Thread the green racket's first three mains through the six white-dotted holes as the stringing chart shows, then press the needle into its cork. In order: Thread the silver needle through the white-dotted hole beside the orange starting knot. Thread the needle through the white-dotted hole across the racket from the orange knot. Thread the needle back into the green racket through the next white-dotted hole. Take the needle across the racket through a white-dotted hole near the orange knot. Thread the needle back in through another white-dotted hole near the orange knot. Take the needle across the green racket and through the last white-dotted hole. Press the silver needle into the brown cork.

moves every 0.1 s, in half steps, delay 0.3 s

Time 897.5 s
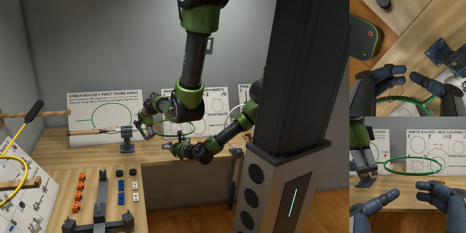C524 R504658530482524595597490521029t500477630i512522631m488522631e591581492 L467664547496600503424495565005t500512630i512489631m488490630e512583458

L500498500
L500496500
L499494502
Lm500499500
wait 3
Lm500501500
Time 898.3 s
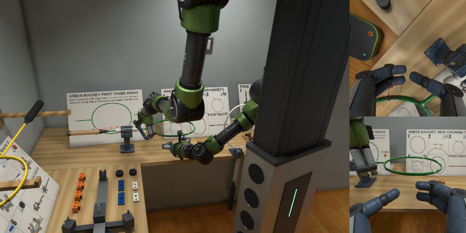C524 R505658530482524595597490521029t500477630i512522631m488522631e591581492 L467664548496600503424495565005t500512630i512489631m488489631e512583458

hold
L504498499
L506498500
L507500504
L508500506
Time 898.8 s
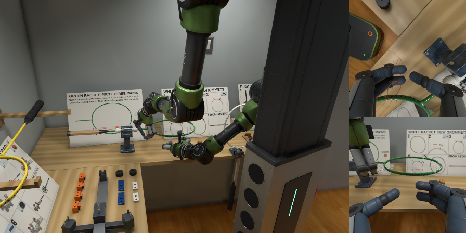C524 R505658530482524595597490521029t500477630i512522631m488522631e591581492 L467664548496600503424495565005t500512630i512489631m488489631e512583459

L508500508
L501498498m500499500
hold
hold
hold
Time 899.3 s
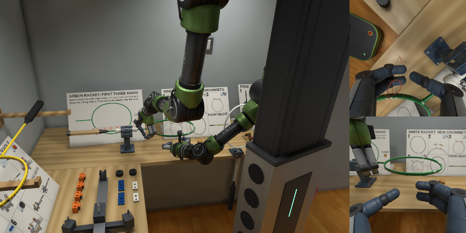C524 R504658530482524595597490521029t500477630i512522631m488522631e591581492 L467664549496600503424495565005t500512630i512489631m488490630e512583459

hold
hold
Lm500498501
hold
hold
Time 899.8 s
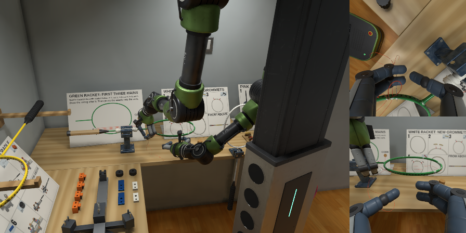C524 R504658530482524595597490521029t500477630i512522631m488522631e591581492 L467664548496600503424495565005t500512630i512489631m488490630e512583459

hold
Lm500499501
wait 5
L499498498
L497498495
L495498489
L495500487
L498502486m500501500
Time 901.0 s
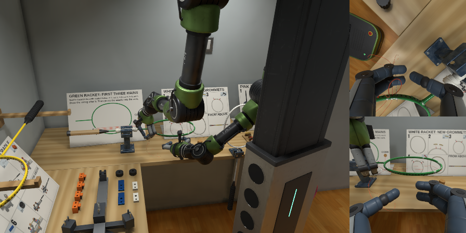C524 R504658530482524595597490521029t500477630i512522631m488522631e591581492 L467664548496600503424495565006t500512630i512489631m488489631e512583459

L501504487
L505504488
L508504492
L510502497
L511500501
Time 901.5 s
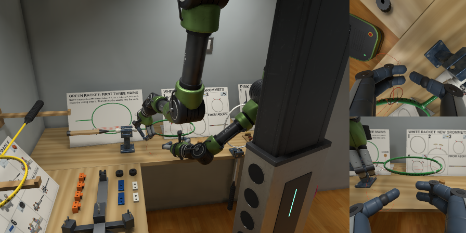C524 R504658530482524595597490521029t500477630i512522631m488522631e591581492 L466664546496600503424495565005t500512630i512489631m488489631e512583457

hold
L505498505
L503496505
L503496505
L503496505
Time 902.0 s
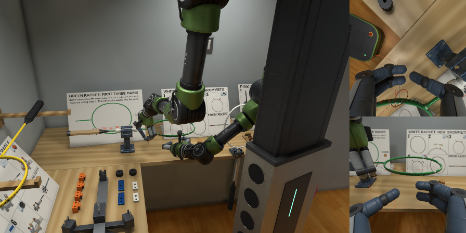C524 R505658530482524595597490521029t500477630i512522631m488522631e591581492 L467665546496600503424495565005t500512630i512489631m488489631e513583456

L503496505
L503496505
L506496507
L506496507
L508496508
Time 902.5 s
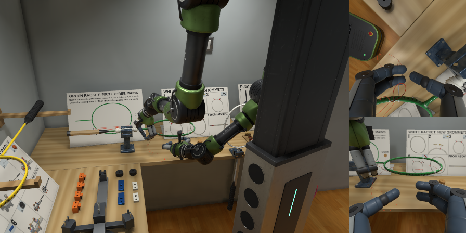C524 R504658530482524595597490521029t500477630i512522631m488522631e591581492 L468664547496600503424495565005t500512630i512489631m488489631e513583457

L511496510
L511496510
L511498512
L511498510
L511498512
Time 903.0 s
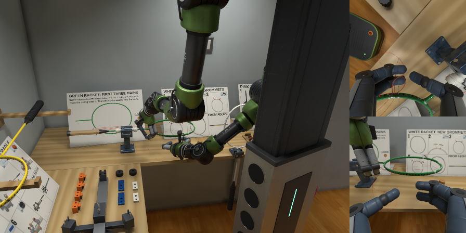C524 R504658530482524595597490521029t500477630i512522631m488522631e591581492 L469664548496600503424495565005t500512630i512489631m488489631e512583458

L511498510
L502498499
Lm500499500
hold
hold
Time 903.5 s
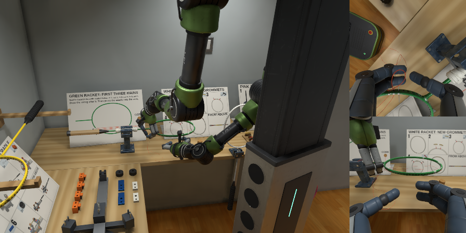C524 R504658530482524595597490521029t500477630i512522631m488522631e591581492 L470664550496600503424495565005t500512630i512489631m488490631e512583460

hold
hold
hold
hold
L499498496
L498498492
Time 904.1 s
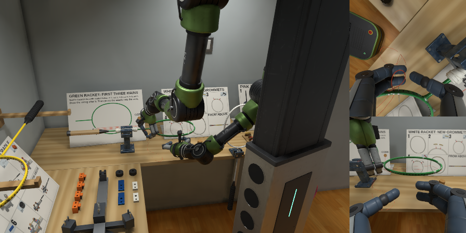C524 R504658530482524595597490521029t500477630i512522631m488522631e591581492 L470664550496600503424495565005t500512630i512489631m488490630e512583460

L497500488
L497502488
L499502490
L502504493
L505504497
L506502500
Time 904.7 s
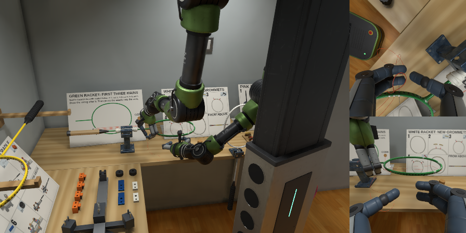C524 R505658531482524595597490521029t500477630i512522631m488522631e591581492 L469664549496600503424495565005t500512630i512489631m488489630e513583459

L507500504
L506498507
L506496507
L506496509
L508496508
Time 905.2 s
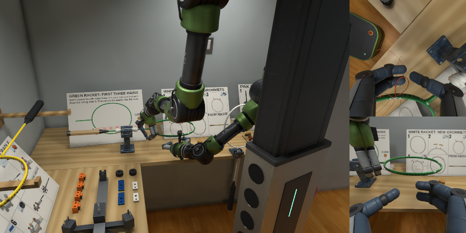C524 R505658530482524595597490521029t500477630i512522631m488522631e591581492 L470665548496600503424495565005t500512630i512489631m488489630e513583458

L508496508
L508496506
L506496507
L506496507
L506496507
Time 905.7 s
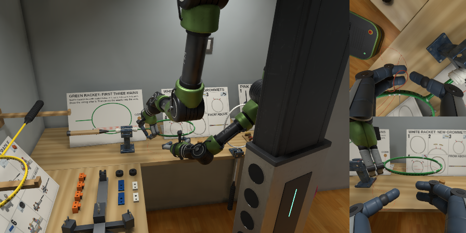C524 R504658530482524595597490521029t500477630i512522631m488522631e591581492 L471664550496600503424495565005t500512630i512489631m488489630e513583460

L508498506
L508498506
L508500506
hold
L505500505
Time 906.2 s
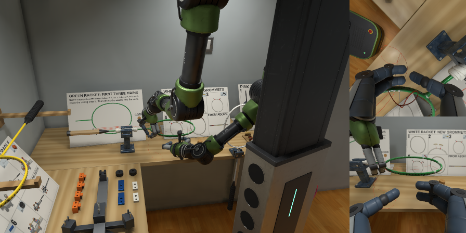C524 R505658530482524595597490521029t500477630i512522631m488522631e591581492 L472664552496600503424495565005t500512630i512489631m488489630e512582461

L505498505
L505498503
L504498501
hold
hold
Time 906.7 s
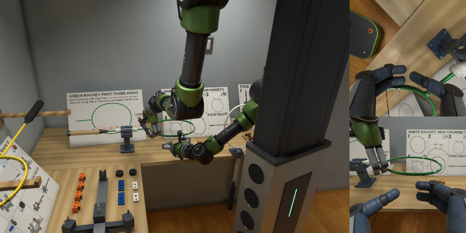C524 R505658530482524595597490521029t500477630i512522631m488522631e591581492 L472664553496600503424495565005t500512630i512489631m488489630e512582462

hold
hold
hold
hold
hold
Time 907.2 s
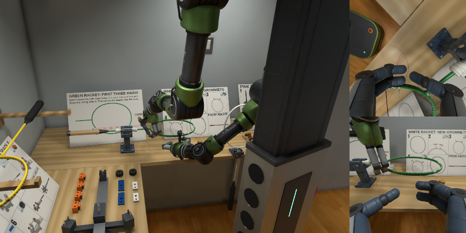C524 R505658530482524595597490521029t500477630i512522631m488522631e591581492 L473664553496600503424495565005t500512630i512489631m488489630e512582462

hold
hold
hold
hold
hold
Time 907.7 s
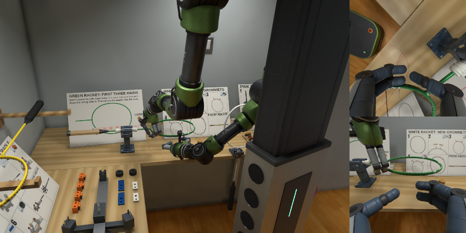C524 R505658530482524595597490521029t500477630i512522631m488522631e591581492 L473664553496600503424495565005t500512630i512489631m488489630e512582462

hold
hold
hold
hold
hold
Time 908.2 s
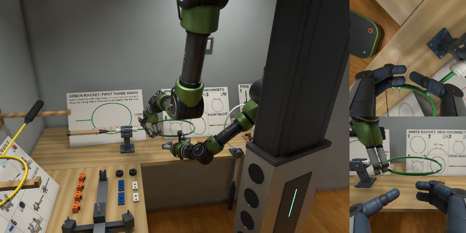C524 R505658530482524595597490521029t500477630i512522631m488522631e591581492 L473664553496600503424495565005t500512630i512489631m488489630e512582462

hold
hold
hold
hold
hold
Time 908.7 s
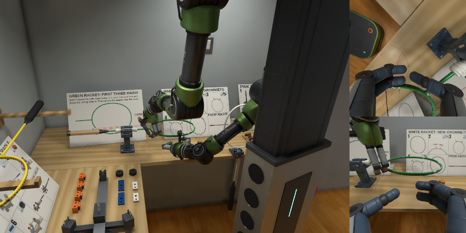C524 R505658530482524595597490521029t500477630i512522631m488522631e591581492 L473664553496600503424495565005t500512630i512489631m488489630e512582462

hold
hold
hold
hold
hold
hold
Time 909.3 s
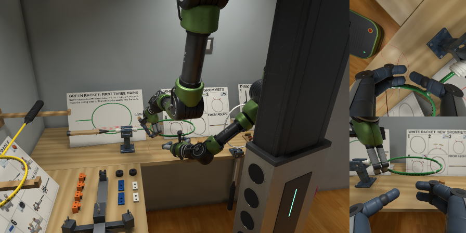C524 R505658530482524595597490521029t500477630i512522631m488522631e591581492 L473664553496600503424495565005t500512630i512489631m488489630e512582462

hold
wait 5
L501498498t500501500i500499500m500499500
L498492492
L493486489
L493474489
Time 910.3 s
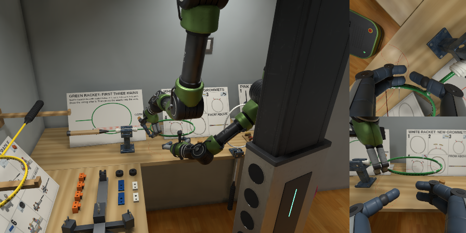C524 R505658530482524595597490521029t500477630i512522631m488522631e591581492 L473664553496600503424495565005t500512630i512489631m488489630e512582462

L494462491
L498452492
L500444494
L501436498
L504430499
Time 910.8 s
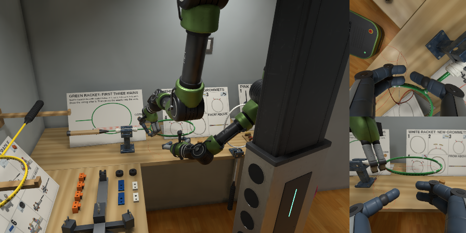C524 R505658530482524595597490521029t500477630i512522631m488522631e591581492 L472661552496600503424495565007t500513630i512488631m488488630e513583460

L503424497
L503418497
L509410502498500499500
L519406510493500496500
L544424528480500489500
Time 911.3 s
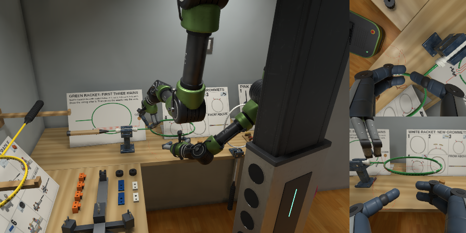C524 R505658530482524595597490521029t500477630i512522631m488522631e591581492 L471649551496600503424494565007t500513630i512488631m488488630e514583457

L565454545470500481500
L569506550468500479500
L557548543473500482500
L536576526482500488500
L518584512
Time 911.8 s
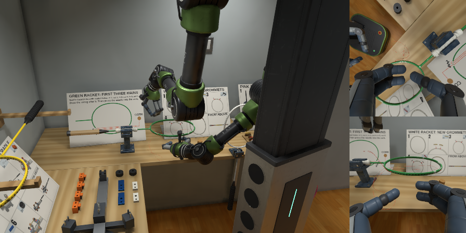C524 R505658530482524595597490521029t500477630i512522631m488522631e591581492 L475634553499600499424500565007t500513630i512488631m488488630e513582463

L506582500
L501576496
L499570496500500500500
L499564498
L500554500
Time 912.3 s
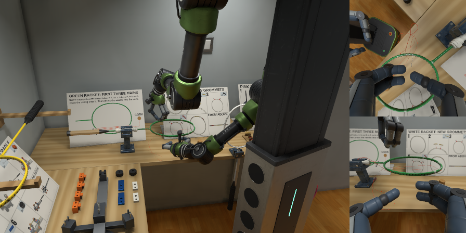C524 R505658531482524595597490521029t500477630i512522631m488522631e591581492 L484646560509598483425517564007t500513630i512488631m488488630e511579475

L501542502
L500526500
hold
L501504498
hold
